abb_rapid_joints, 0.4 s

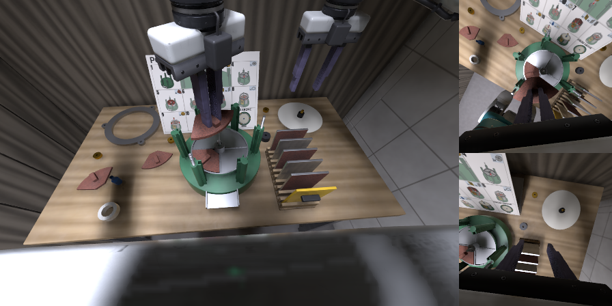R joints 105 36 -92 71 -81 100 -146, 555 -253 258, 0 0 -100, 2 -100 0, 62. L joints 113 17 -89 96 113 -96 122, 394 22 294, 0 0 -100, 66 -75 -1, 15. Torso joints 331. Base. Head -3 56. Camera 141 -4 527, 56 -3 -83, -5 -100 0
T_ROB_R: MoveAbsJ [105.0,36.2,-92.4,71.1,-80.6,99.9,-145.7], vmax, fine, tool0;
T_ROB_R: g_MoveTo 61.6;
T_ROB_L: MoveAbsJ [113.4,16.9,-88.6,96.0,113.3,-95.8,121.7], vmax, fine, tool0;
T_ROB_L: g_MoveTo 15.5;
Set_torso [330.5];
Set_base [0.0,0.0,0.0];
Set_head [-3.0,56.0];

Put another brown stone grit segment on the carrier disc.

T_ROB_R: MoveAbsJ [104.9,36.3,-92.5,71.2,-80.6,99.8,-145.6], vmax, fine, tool0;
T_ROB_L: MoveAbsJ [111.0,8.6,-91.2,89.4,110.7,-92.0,127.0], vmax, fine, tool0;
T_ROB_L: g_MoveTo 0.4;
Set_base [-0.1,0.0,0.0];
Set_head [-2.9,55.9];
